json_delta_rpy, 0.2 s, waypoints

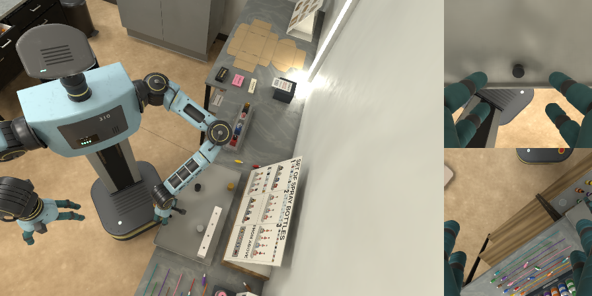R 358 -203 399, 0 0 -100, 0 100 0, 112, tips 19 -66 131, 19 66 131, -19 66 131, -19 -66 131. L 377 106 39, 0 0 -100, 62 -78 0, 60, tips 19 38 131, 19 -38 131, -19 -38 131, -19 38 131. Base. Camera 711 16 1198, -37 35 -86, 51 85 13

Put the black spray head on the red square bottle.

{"right": {"position": {"x": -0.1, "y": 0.1, "z": 0.0}, "rotation": {"roll": 0.0, "pitch": -0.1, "yaw": 0.0}}, "left": {"position": {"x": 0.4, "y": 0.6, "z": -2.8}, "grip": 0.51, "thumb": {"thumb_x": 0.0, "thumb_y": -2.9, "thumb_z": 0.0}, "index": {"index_x": 0.0, "index_y": 2.8, "index_z": 0.0}, "middle": {"middle_x": 0.0, "middle_y": 2.8, "middle_z": 0.0}, "ring": {"ring_x": 0.0, "ring_y": -2.8, "ring_z": 0.0}}}
